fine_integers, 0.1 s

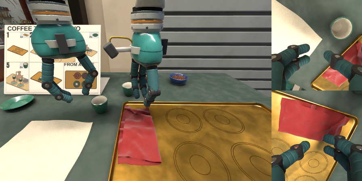R 439 -21 106, 0 0 -100, 95 32 0, 23, tips 0 -21 145, 12 20 147, -12 20 147. L 441 149 117, 0 0 -100, 56 -83 0, 24, tips 0 21 145, 12 -20 146, -12 -20 146. Base. Head 0 30. Camera 199 0 261, 87 0 -50, 0 -100 0
43882,-2095,10550,-18290,-25540,32,2340,0,-2084,14536,1151,1962,14671,-1151,1969,14658,44073,14887,11749,30026,9193,66,2392,0,2102,14501,1152,-2014,14618,-1152,-1985,14630,0,0,0,-7,5211

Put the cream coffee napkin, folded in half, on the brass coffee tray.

43841,-2088,10538,-18297,-25534,31,2367,0,-2097,14534,1152,2049,14666,-1151,1912,14654,44574,14786,11749,30025,9190,71,2384,0,2030,14501,1152,-2001,14623,-1151,-1972,14635,-467,58,0,4,5197
